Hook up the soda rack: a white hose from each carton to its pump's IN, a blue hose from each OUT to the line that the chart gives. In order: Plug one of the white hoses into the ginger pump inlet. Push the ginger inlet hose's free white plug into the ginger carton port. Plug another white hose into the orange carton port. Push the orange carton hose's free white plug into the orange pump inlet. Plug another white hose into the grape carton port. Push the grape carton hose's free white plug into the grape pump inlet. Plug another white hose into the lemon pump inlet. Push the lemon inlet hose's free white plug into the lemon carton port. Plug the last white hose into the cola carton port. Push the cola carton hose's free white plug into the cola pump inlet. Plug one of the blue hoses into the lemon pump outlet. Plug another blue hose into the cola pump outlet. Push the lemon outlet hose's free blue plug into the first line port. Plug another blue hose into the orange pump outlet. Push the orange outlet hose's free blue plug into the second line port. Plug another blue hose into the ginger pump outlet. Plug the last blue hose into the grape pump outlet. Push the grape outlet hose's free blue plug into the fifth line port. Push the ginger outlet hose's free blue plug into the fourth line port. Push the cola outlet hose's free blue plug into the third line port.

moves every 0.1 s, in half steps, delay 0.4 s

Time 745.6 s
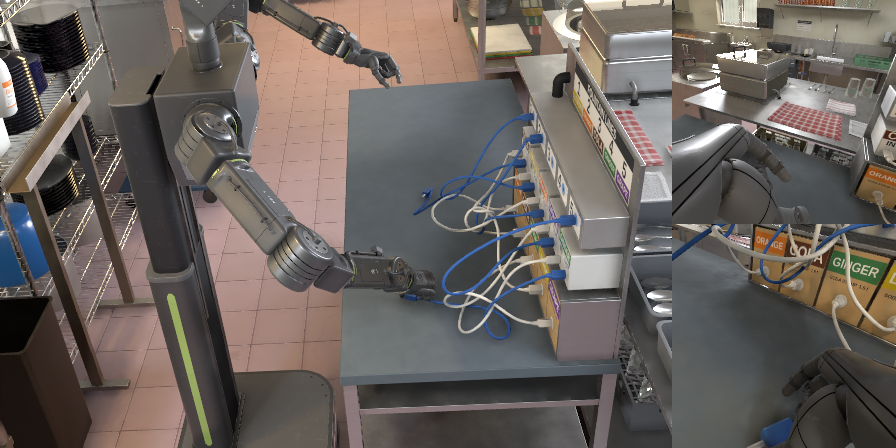C534 R520792610487588546596500528035t512507604i512572605m506537563r492534555l482533550e464710537 L517713731544571444422499438015t513480604i513441605m505464563r492466555l482467550e417653768

R512500515
R511498513
R511498511
R509498507
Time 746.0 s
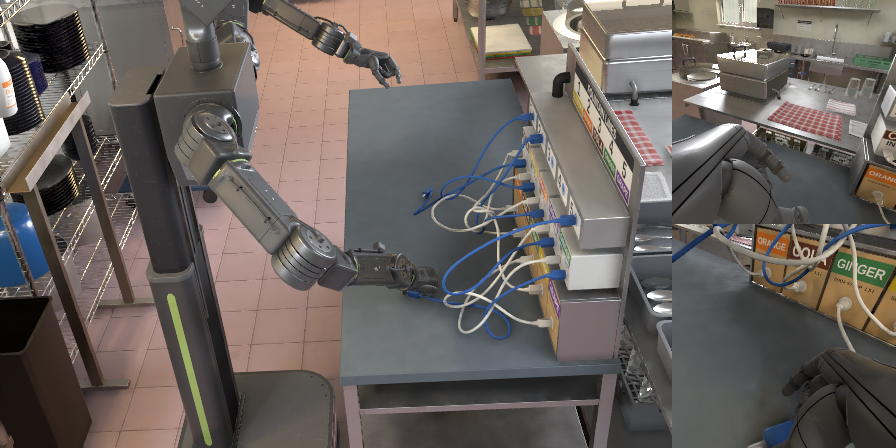C534 R522792613487588546596500528035t512507604i512572605m506537563r492534555l482533550e466711539 L517713731544571444422499438015t513480604i513441605m505464563r492466555l482467550e417653768

R504498504
hold
hold
hold
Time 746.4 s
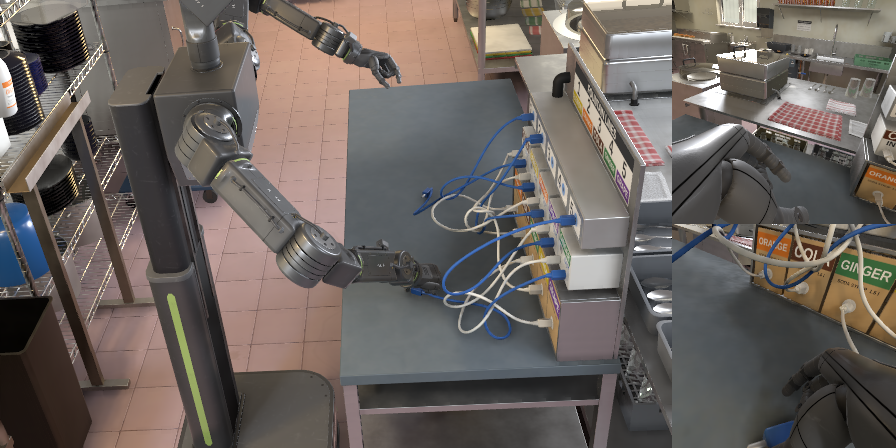C534 R524792616487588546596500528035t512507604i512572605m506537563r492534555l482533550e468711542 L517713731544571444422499438015t513480604i513441605m505464563r492466555l482467550e416653768

R494500501
R492500503
R494500505500502500500
R499500508500506500500
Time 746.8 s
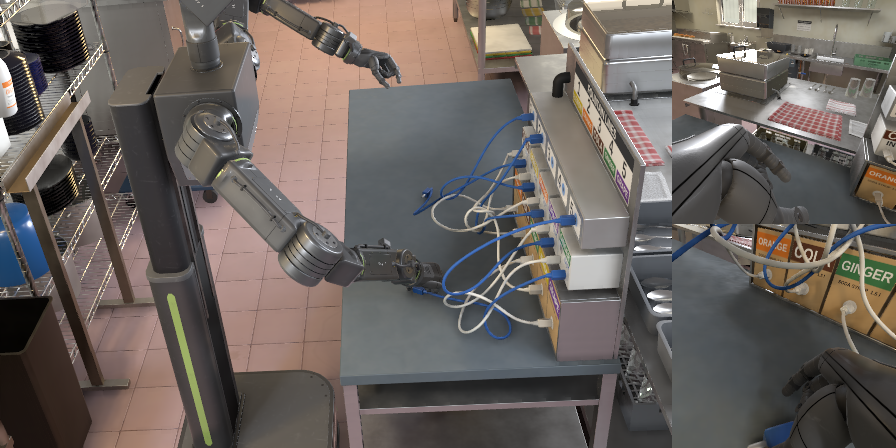C534 R525792616487588546596500528035t512507604i512572605m506537563r492534555l482533550e469711542 L517713731544571444422499438015t513480604i513441605m505464563r492466555l482467550e416653768

R501500510500508500500
R503502510500510500500
R505502510500510498500
R507500509500512498500
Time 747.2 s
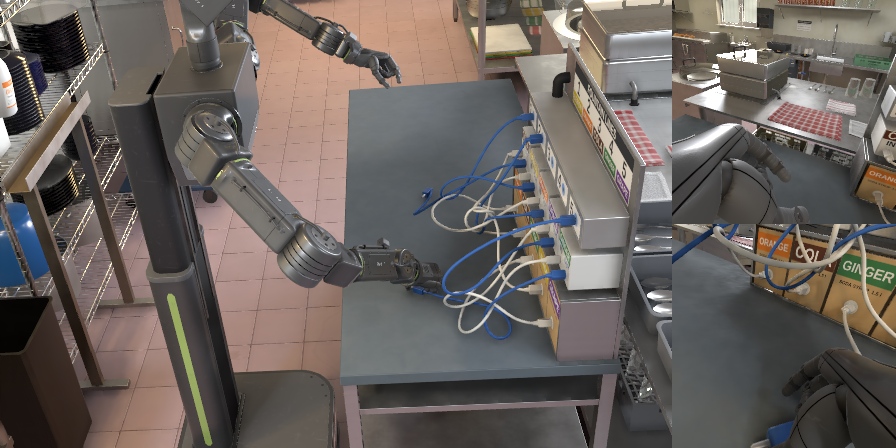C534 R524792617487588546596500528035t512507604i512572605m506537563r492534555l482533550e468712542 L517713731544571444422499438015t513480604i513441605m505464563r492466555l482467550e416653768

R509500509500512498500
R511500509500512500500
R511500509500510500500
R511500509500510500500
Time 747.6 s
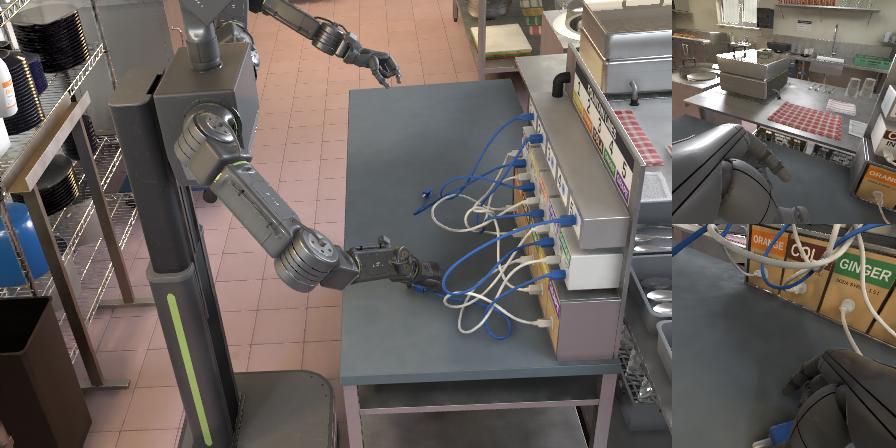C534 R525792618489588546597500523035t512507604i512572605m506537563r492534555l482533550e466715543 L517713731544571444422499438015t513480604i513441605m505464563r492466555l482467550e416653768

R511498507500510500500
R513498505500510500500
R508498503500508500500
hold
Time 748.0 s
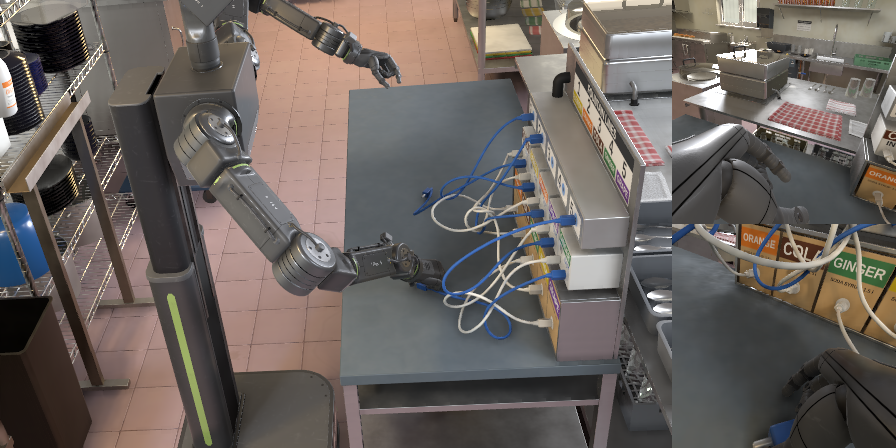C534 R527792620492588547599500517035t512507604i512572605m506537563r492534555l482533550e465719545 L517713731544571444422499438015t513480604i513441605m505464563r492466555l482467550e417653768

hold
hold
hold
hold
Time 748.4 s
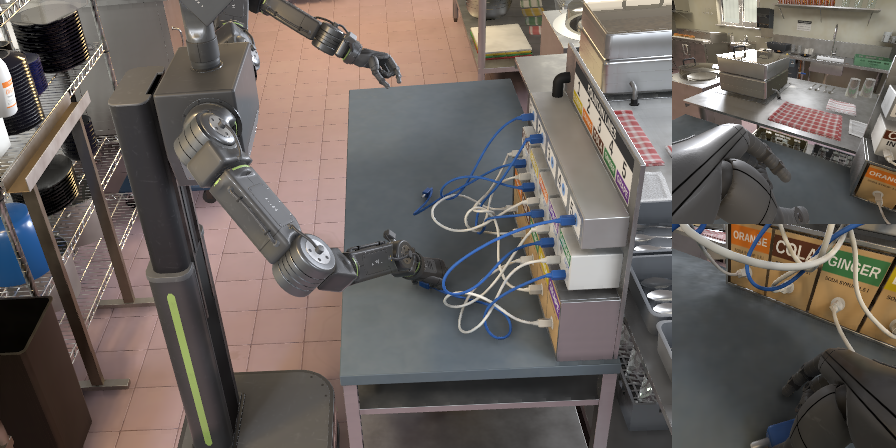C534 R529792621494588547599500512035t512507604i512572605m506537563r492534555l482533550e464721546 L517713731544571444422499438015t513480604i513441605m505464563r492466555l482467550e417653768

R494500499504490502500t500503500i500497500
R490500497508480503500t501509500i501491500m500500498r500500499l500500499
R489498495513472505500t500502500i500498500m499500500r500501500l500501500
R491498493513468507500t501510499i501490499m500500499r500500499l500500499
R495496490513468507500t499500500i500501500m500500501r500500501l500500501
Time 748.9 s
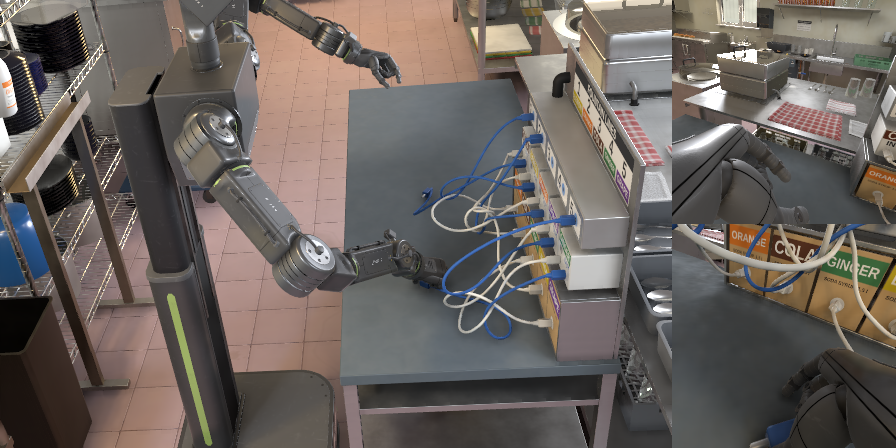C534 R529792621495588547599500512035t512507604i512572605m506537563r492534555l482533550e464721547 L517713731544571444422499438015t513480604i513441605m505464563r492466555l482467550e416653768

R500496484513470505500t500501500i499500500e602386555
R508494477511470505500i499503500e590402569
R508494477511470505500i499500500
R506494483511468507500t500506499i501494499m500500499r500500499l500500499
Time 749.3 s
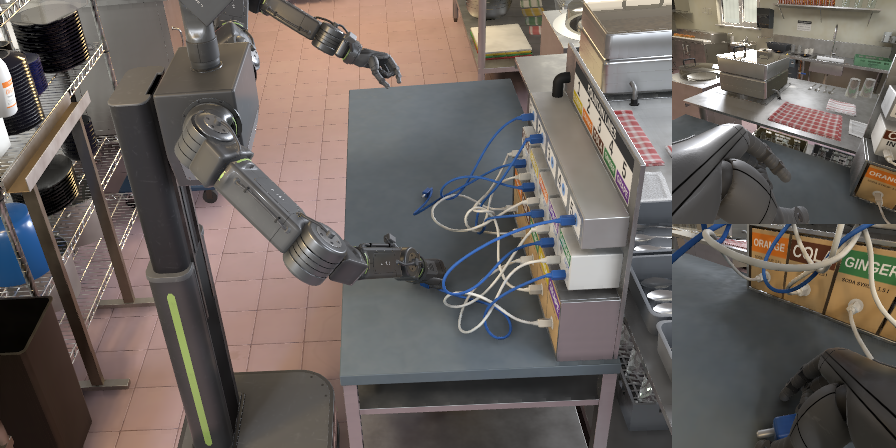C534 R527792622485585551596501527023t513514604i513563605m505537562r492534555l482533549e470714547 L517713730544571445422499438015t513480604i513441605m505464563r492466555l482467550e417653768

R503498488511466509500t500502500i501498500m499500500r500500499e530490557
R503498490511466509500t500505500i501495500m500500499
R501500492511466509500t501512498i501489498m500500498r500500498l500500498e506528542
R501500494513466507500t500501500i499500500m500500501r500500501l500500501
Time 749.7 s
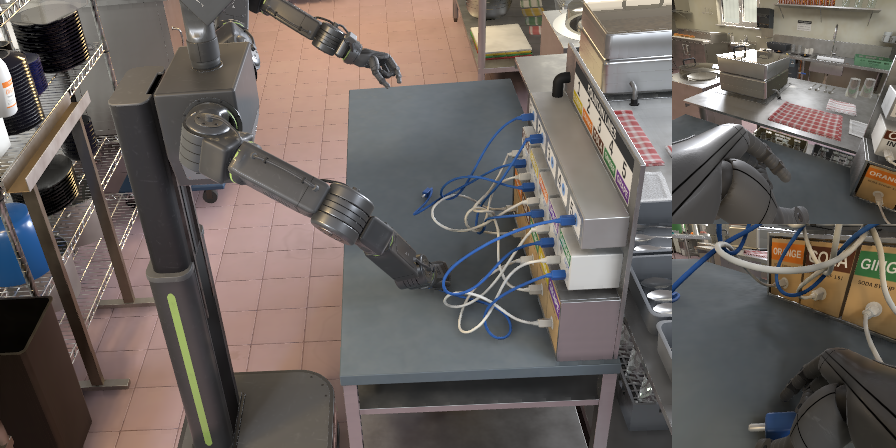C534 R528792619473580554590501544023t513515604i512564605m505537562r492534556l482533550e486698558 L517713731544571444422499438015t513480604i513441605m505464563r492466555l482467550e416653768

R501502494513468507500t500507499i500493499m500500499r500500499l501500500e494550541
R503502492513468507500t499496501i499503501m500500501r500500501l500500501
R503500492511470507500t500504500i500496500
R499500494509478505500t500496501i500503501r500500501
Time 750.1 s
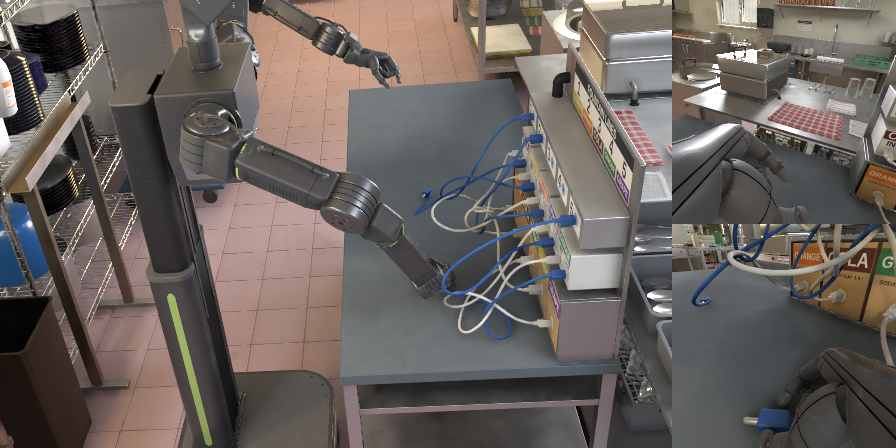C534 R528792618461576553581501558011t513523603i514556604m505537561r492534554l482533549e488698563 L517713731544571444422499438015t513480604i513441605m505464563r492466555l482467550e416653768

Rm500500501
hold
hold
hold
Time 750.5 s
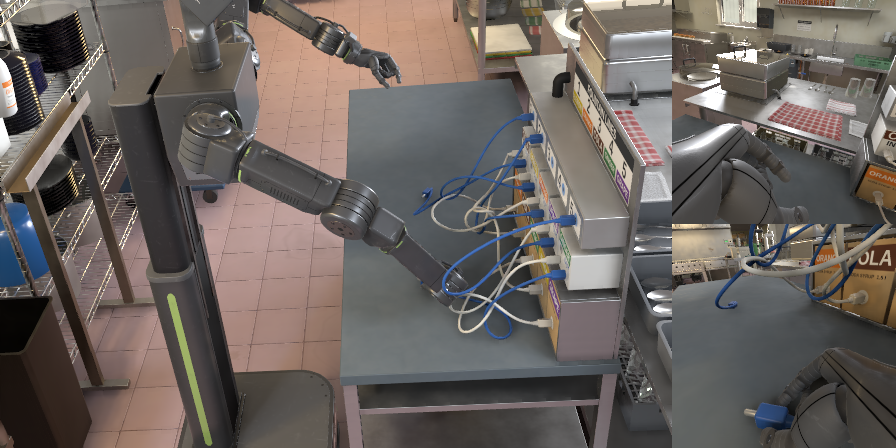C534 R529792617449570550570500571010t513523604i513556605m505536562r492534555l482533550e487707570 L517713731544571444422499438015t513480604i513441605m505464563r492466555l482467550e416653768

hold
Rt500504500i500498500
Rt500506500i500495500
hold
Rt500505500i500495500
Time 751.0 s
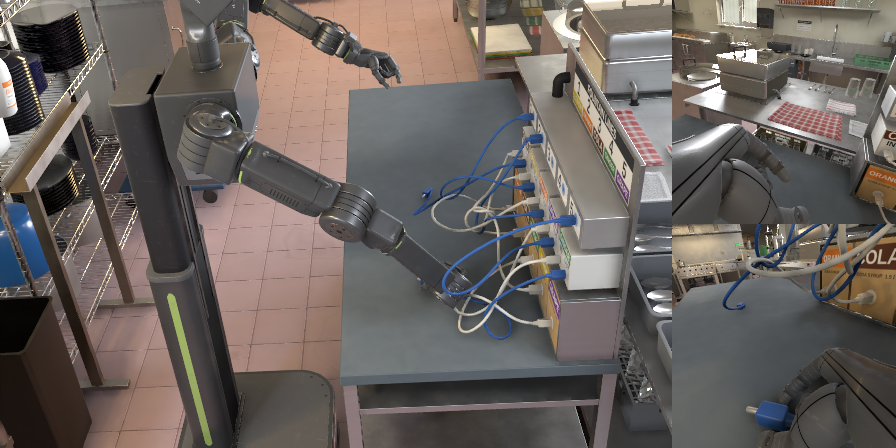C534 R529792617447569549568499574015t513520605i513558605m505536562r492534555l482533550e486711574 L517713731544571444422499438015t513480604i513441605m505464563r492466555l482467550e416653768

Rt500505500i500495500
Rt500505500i500498500
Rt500507498i501492498
Rt501518493i503481493m500500498r500500498l500500498
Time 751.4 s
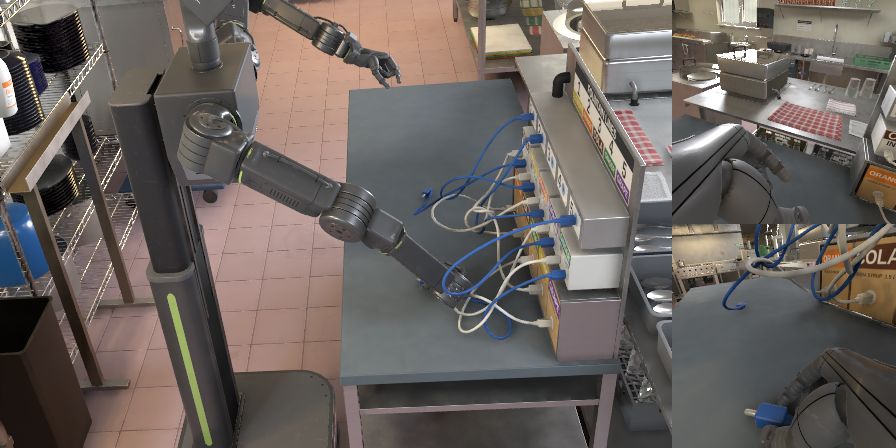C534 R529792617447569549568499574008t513525605i513554605m505536562r492534555l482533550e486711574 L517713731544571444422499438015t513480604i513441605m505464563r492466555l482467550e416653768

Rt503527488i505472487m500500497l501500498
R498498498t503529487i505471486r500500497
Rt503528487m500500497l501501498
Rr500500498
Rm500500497r500500498l500500498
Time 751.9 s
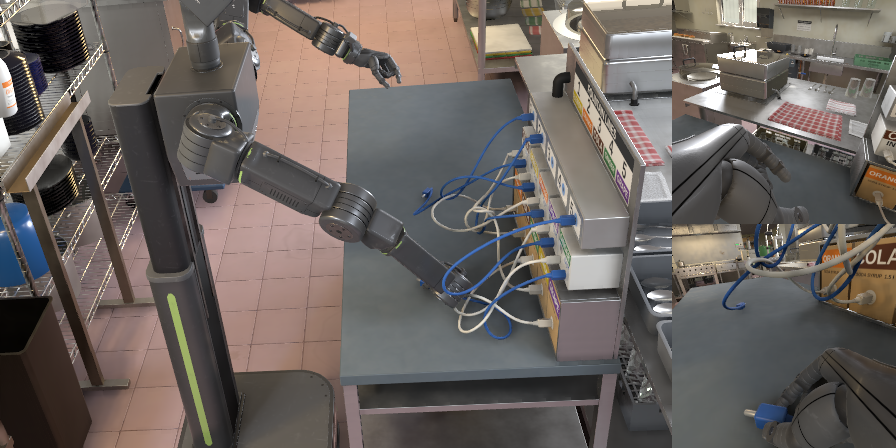C534 R529792617447569549568499574003t513528604i513552606m505536561r492534554l482533549e486711574 L517713731544571444422499438015t513480604i513441605m505464563r492466555l482467550e416653768

Rr500500498l500500498
hold
Rm500500497r500500498l500500498
hold
hold
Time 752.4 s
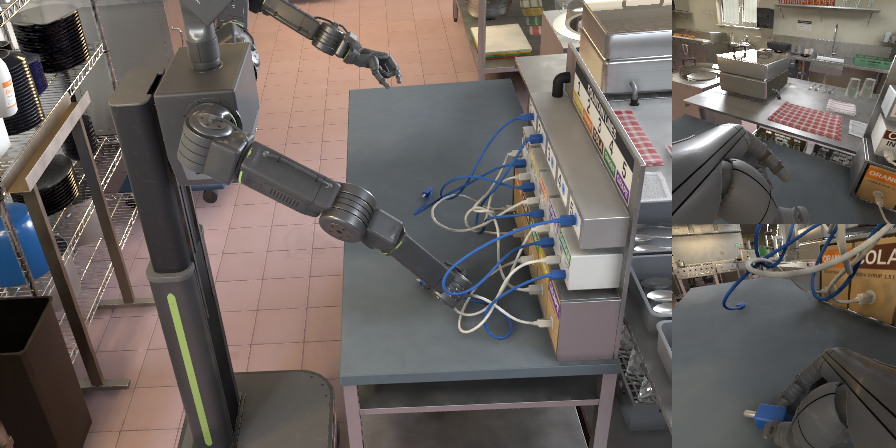C534 R529792617447569549568499574003t513528605i514551606m505537557r492534551l483533546e486711574 L517713731544571444422499438015t513480604i513441605m505464563r492466555l482467550e416653768

Rm500501498r500501499l500501499
hold
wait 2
Rr500501499l500501499
hold
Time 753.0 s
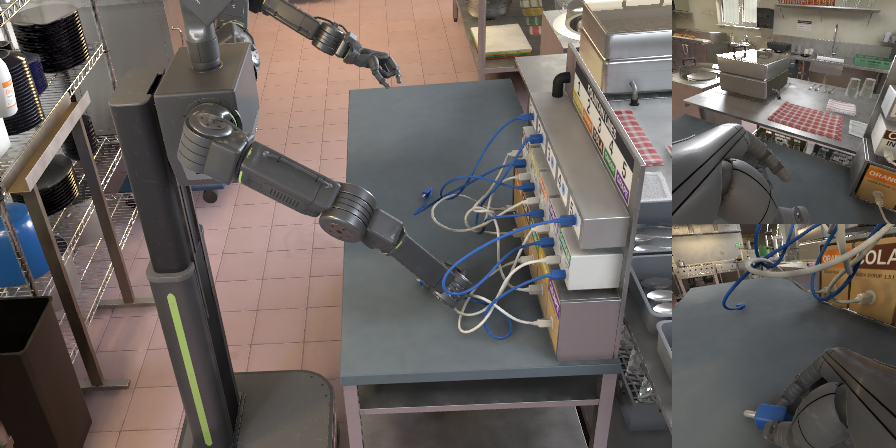C534 R529792617447569549568499574003t512528605i514551606m505537553r492534548l482534543e486711574 L517713731544571444422499438015t513480604i513441605m505464563r492466555l482467550e416653768

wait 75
R494480499e503480472
R492462497500502500500
R489446495498510502500
R487440493498518504500
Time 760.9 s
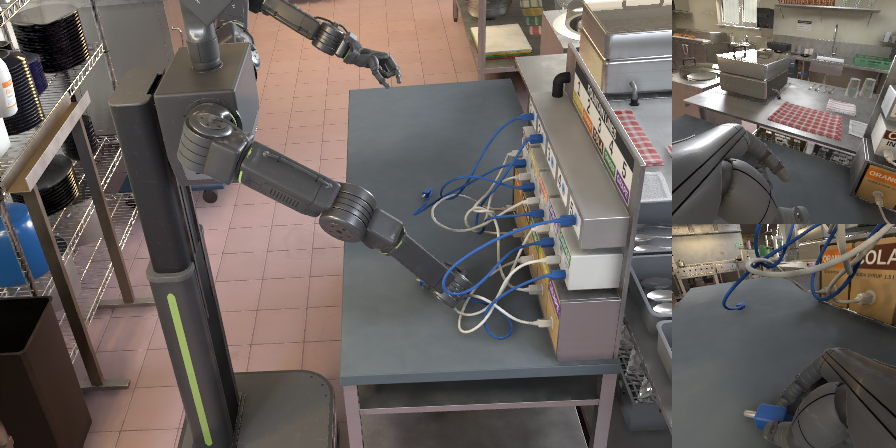C534 R529792617447569549568499574004t512528605i514551606m505538552r492535547l482535542e486711574 L517713731544571444422499438015t513480604i513441605m505464563r492466555l482467550e416653768

R487444493497528506500
R487452493497534508500
R489458493495538511500
R489462491495540511500
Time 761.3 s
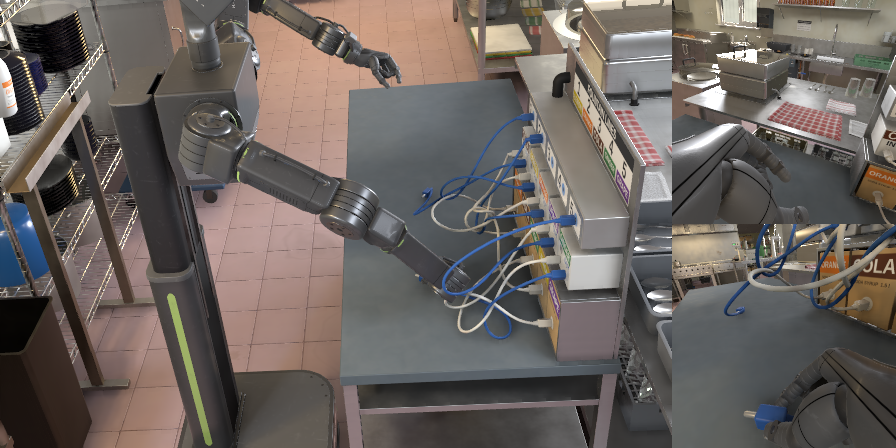C534 R528786616449569551571501571003t512528604i514551606m505538552r492535547l482535542e488701564 L517713731544571444422499438015t513480604i513441605m505464563r492466555l482467550e416653768

R491464489495542513500
R491466489495542513500
R489468489495542513500
R489468489495542511500
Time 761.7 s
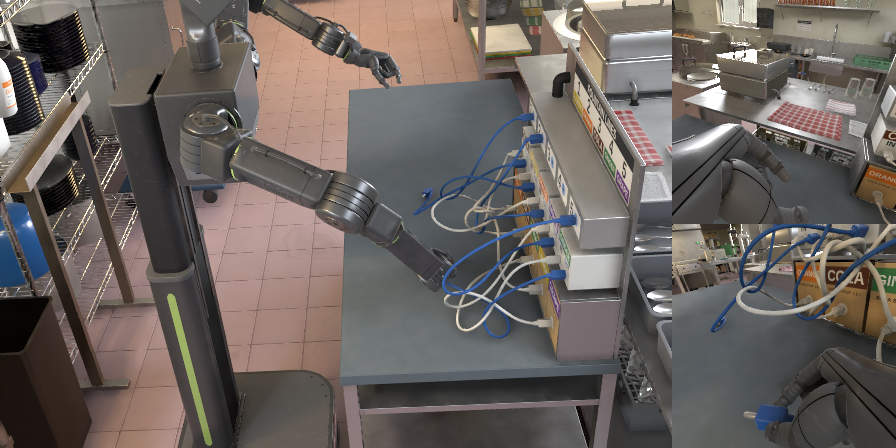C534 R527779616455568557582505558003t511529604i514551606m505538552r492535547l482535542e487694556 L517713731544571444422499438015t513480604i513441605m505464563r492466555l482467550e416653768

R489468491495544511500
R491466491495544511500
R491466491497544510500t509528487r499501499
R493468489497542512500
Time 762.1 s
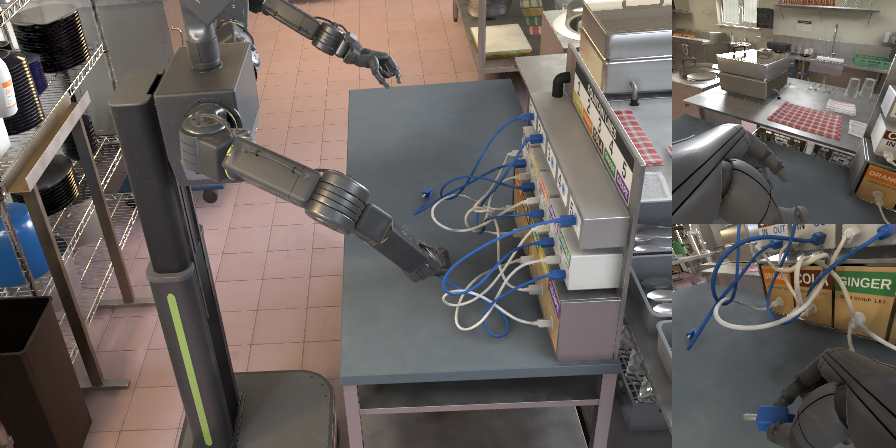C534 R526774615465568565592512537003t509529604i514551606m505538552r492535547l482535542e483688547 L517713731544571444422499438015t513480604i513441605m505464563r492466555l482467550e416653768

R495466487497542512500
R498464484499540514500
R502462484502540516500
R508462481506540517500
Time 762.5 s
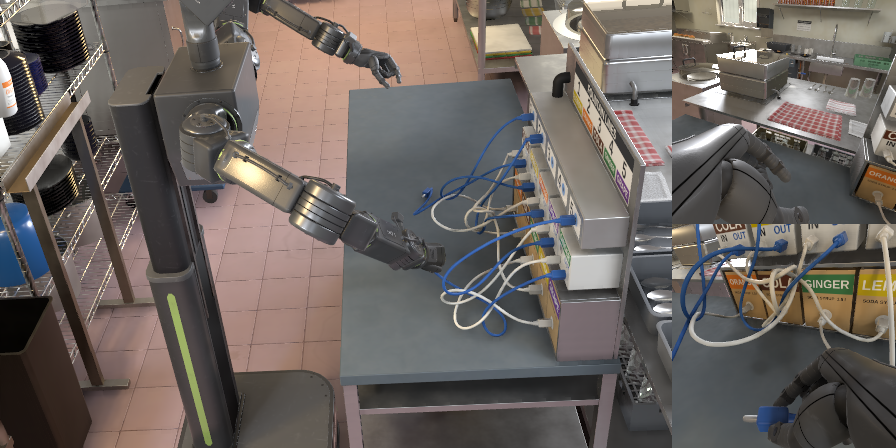C534 R525769614478568570597519513003t509529604i514551606m505538552r491536547l482535542e476686538 L517713731544571444422499438015t513480604i513441605m505464563r492466555l482467550e416653768

R514462480508540519500
R516462482512538519500
R516460480512538521500
R516458482512538521500
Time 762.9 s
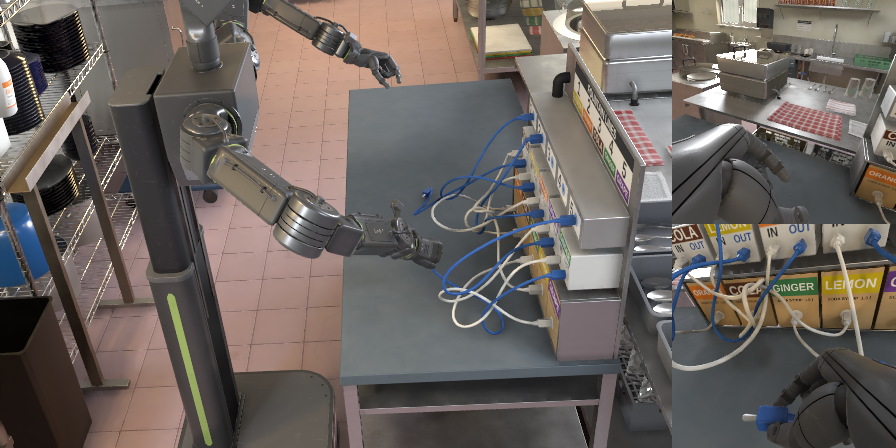C534 R525764612488567574596527491003t509529604i514551606m505538552r491536547l482535542e470688532 L517713730544571444422499438015t513480604i513441605m505464563r492466555l482467550e416653768

R514456480512538521500
R514458478512538521500t510528487
R514460476512538521500
R516460476512538521500
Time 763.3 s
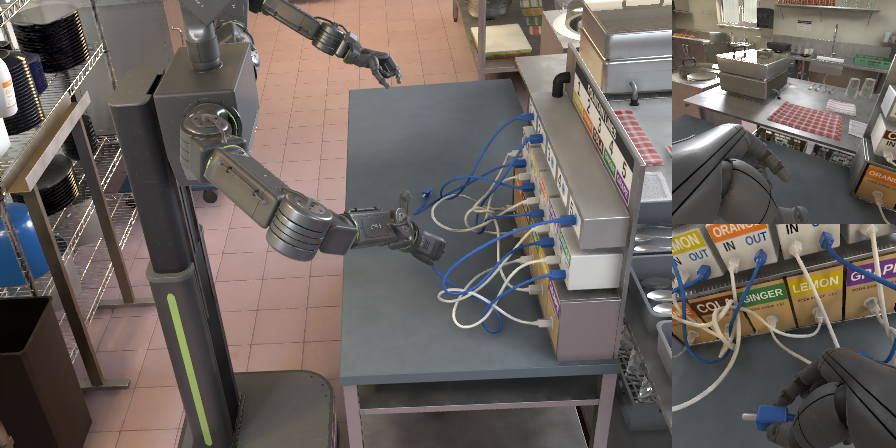C534 R528757609498561579589538473003t510529604i514551606m505538552r491536547l482535542e467687530 L517713730544571444422499438015t513480604i513441605m505464563r492466555l482467550e416653768

R516460478512538519500
R516458480512538519500
R516458480510538521500t503529486i505472486
R516458482512538521500
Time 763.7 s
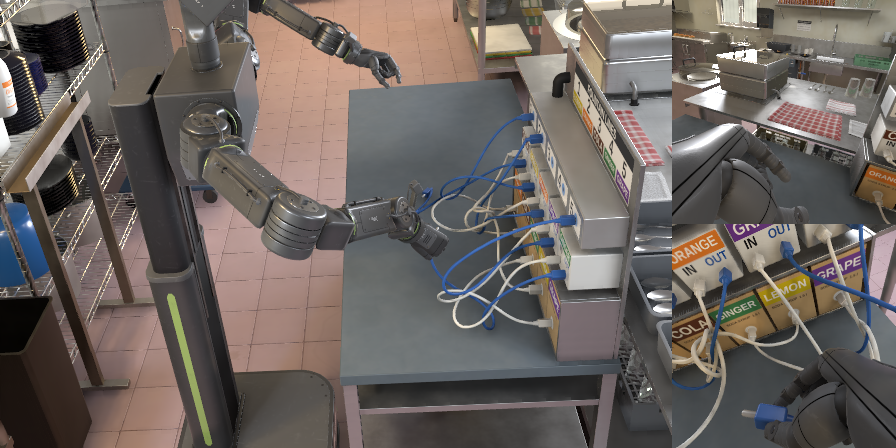C534 R531751606508556582576550459003t513528605i514551606m505538552r491536547l482535542e465685528 L517713730544571444422499438015t513480604i513441605m505464563r492466555l482467550e416653768

R518460482512538521500t500528487
R520460482514538519500e504482502
R526464481516536516500
R530466483520534516500
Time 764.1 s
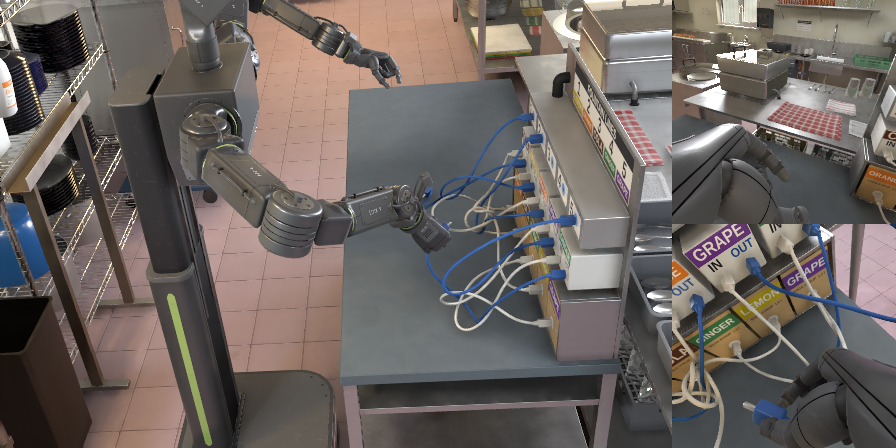C534 R535743602521552583558562447003t517529605i513551606m505538552r491536547l482535542e463683526 L517713730544571444422499438015t513480604i513441605m505464563r492466555l482467550e416653768

R539468484524534514500
R543468485525534511500t500528487
R547468485527534509500
R547470487529534507500
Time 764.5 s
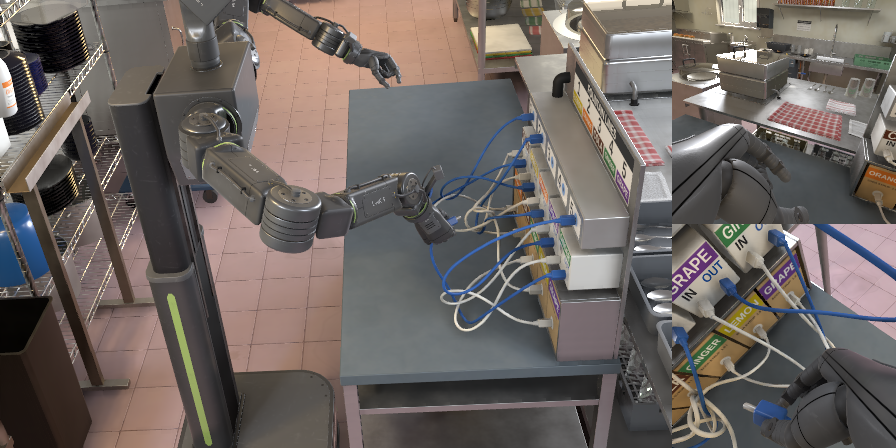C534 R540737599532547582540572443003t515529605i513552606m505538552r491536547l482535542e464680527 L517713730544571444422499438015t513480604i513441605m505464563r492466555l482467550e417653768

R547470487529534507500
R545472487529534507500
R545472485529534507500
R545470487529534507500e515496510
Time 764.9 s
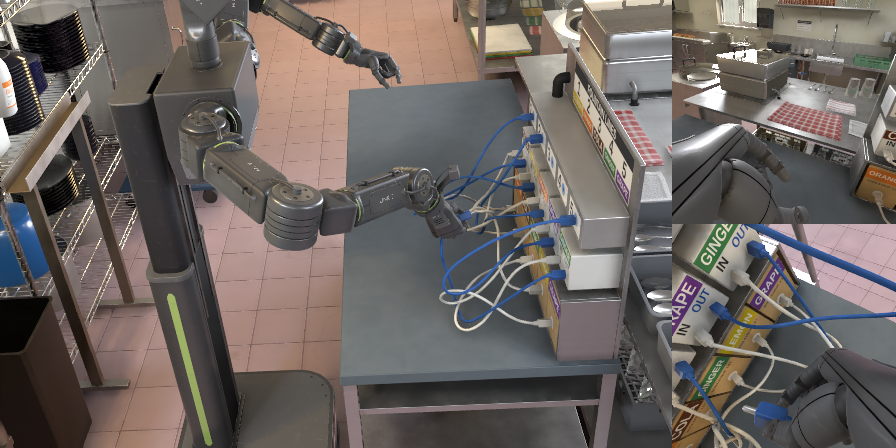C534 R546733597543539581526581447003t513529604i513552606m505538552r491536547l482535542e465680527 L517713730544571444422499438015t513480604i513441605m505464563r492466555l482467550e417653768

R545470487529532509500
R547468489529532509500
R549468489529532507500
R553470490527532507500e518536522
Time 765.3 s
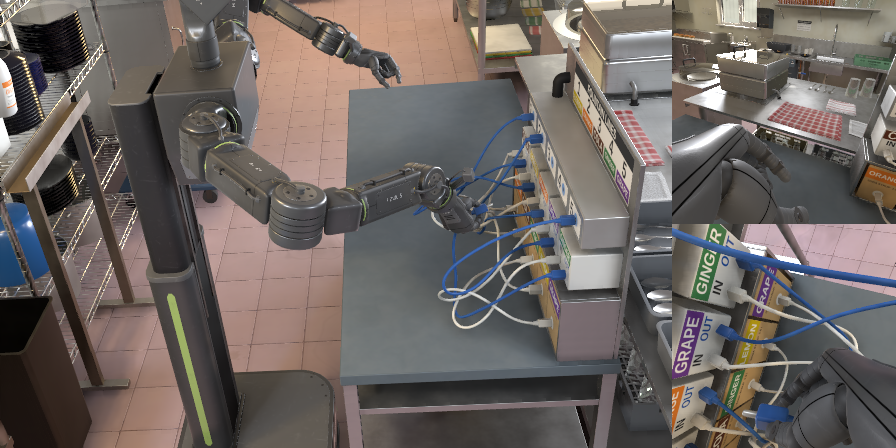C534 R555728595557529577514589457003t511529604i513552606m505538552r491536547l482535542e467681529 L517713730544571444422499438015t513480604i513441605m505464563r492466555l482467550e417653768

R561474489525530505500
R569476487521524506500
R577480488515518504500
R580480494510512501500
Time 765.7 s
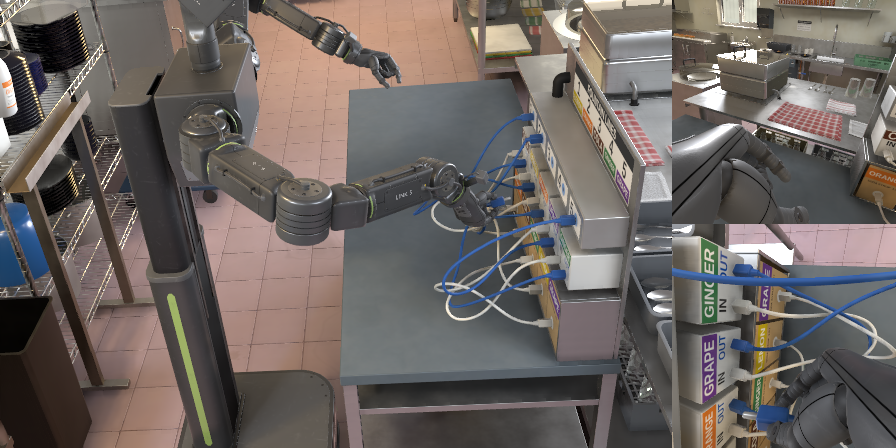C534 R563723593569520570503595470003t510529604i513552606m505538552r491536547l482535542e469680531 L517713730544571445422499438015t513480604i513441605m505464563r492466555l482467550e416653768

R570484497
R556488498
R536492498
hold
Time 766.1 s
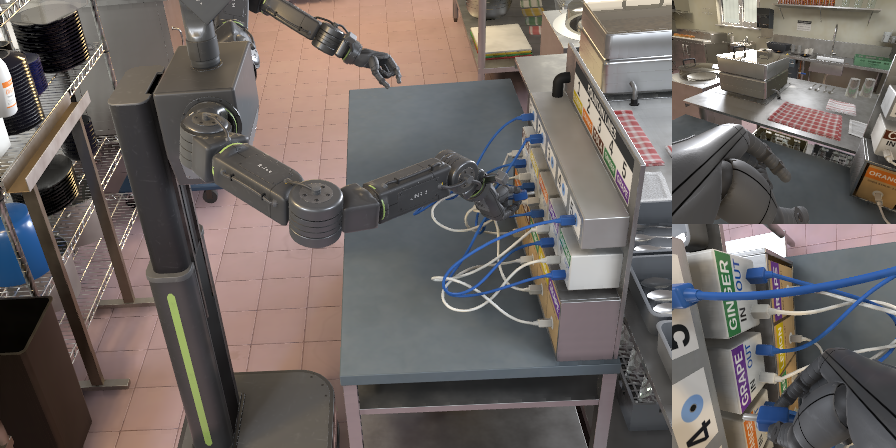C534 R575719592576515563497598481003t509529604i513552606m505538552r491536547l482535542e474685536 L517713730544571445422499438015t513480604i513441605m505464563r492466555l482467550e417653768

Rt508527488i506471485
hold
hold
hold
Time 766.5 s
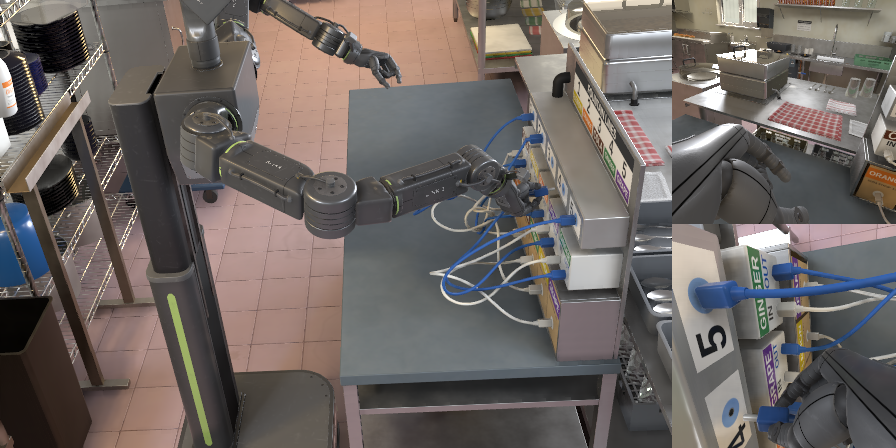C534 R584718591577514562496598483003t508529604i513552606m505538552r491536547l482535542e480686543 L518713731544571445422499438015t513480604i513441605m505464563r492466555l482467550e417653768

hold
R502498500501498506500
R508498501501496510500
R512500501499496514500
R512500503499494514500
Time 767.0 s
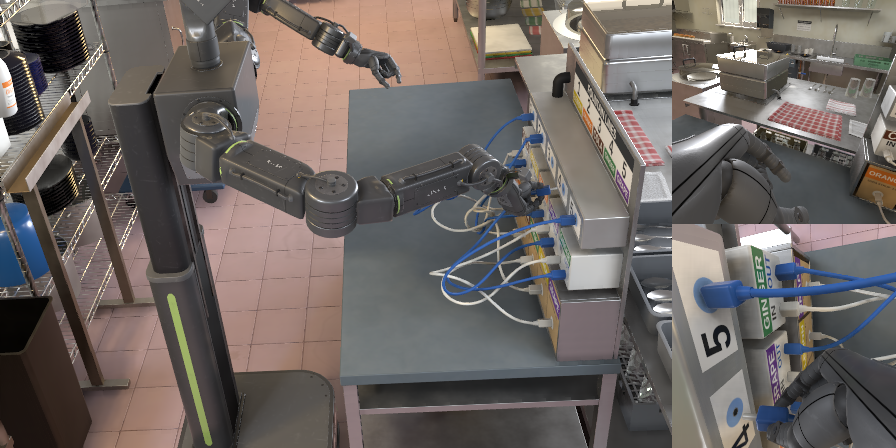C534 R584718591578514561497598482003t509529604i513552606m505538552r491536547l482535542e481686543 L517713731544571444422499438015t513480604i513441605m505464563r492466555l482467550e416653768

hold
R502498502501498506500
hold
hold
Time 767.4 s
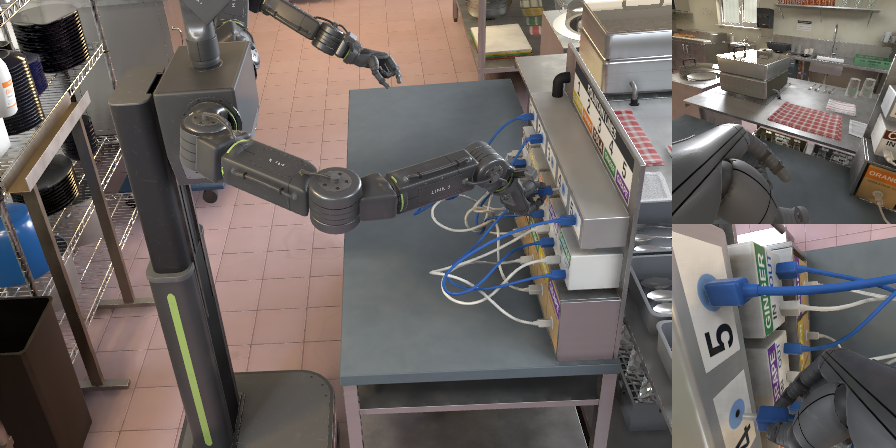C534 R586718591576518563492598482003t509529604i513552606m505538552r491536547l482535542e482685546 L517713730544571445422499438015t513480604i513441605m505464563r492466555l482467550e417653768

hold
R498500498
hold
R498502500t508527487
R498502500
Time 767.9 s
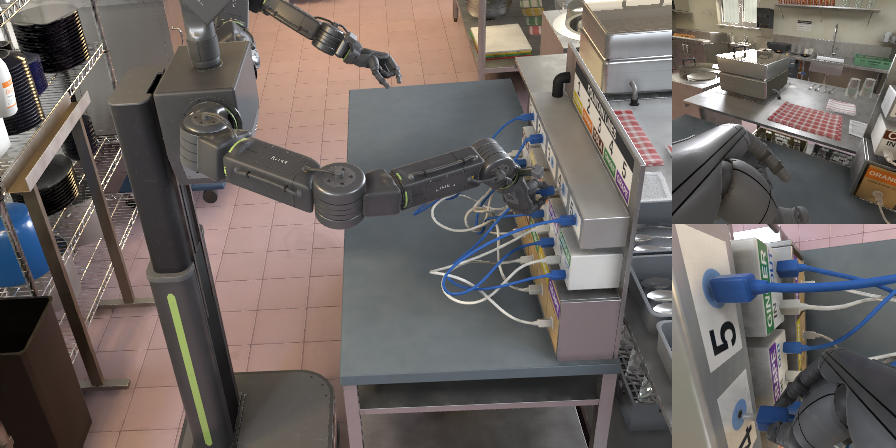C534 R587718592574520564488598483003t509529604i513552606m505538552r491536547l482535542e484685549 L517713730544571444422499438015t513480604i513441605m505464563r492466555l482467550e416652768

R500502500
hold
R502500498
hold
R502498498
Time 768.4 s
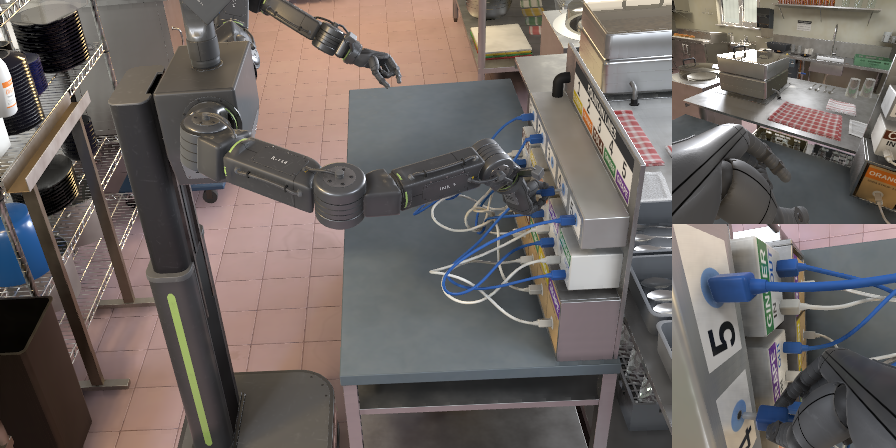C534 R587718592574520564488598483003t510529604i513552606m505538552r491536547l482535542e484685549 L517713731544571444422499438015t513480604i513441605m505464563r492466555l482467550e416652768

R504498498
R504498498
R506498499
R498498500
